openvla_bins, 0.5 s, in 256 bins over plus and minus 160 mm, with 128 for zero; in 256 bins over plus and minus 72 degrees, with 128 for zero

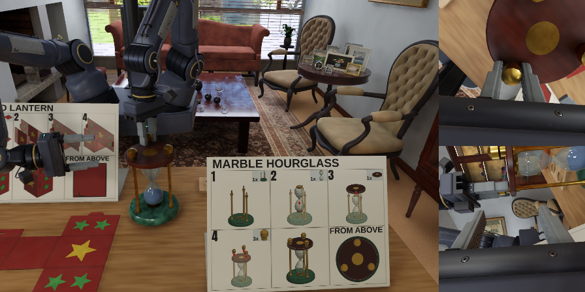R -345 14 856, 96 -10 26, -4 88 47, 70. L -201 -20 892, -3 89 46, -57 36 -74, 24. Base. Camera 615, 3 -89 -46

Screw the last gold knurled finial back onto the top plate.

128 128 128 128 128 128 162 128 128 127 126 186 158 0 128 128 128
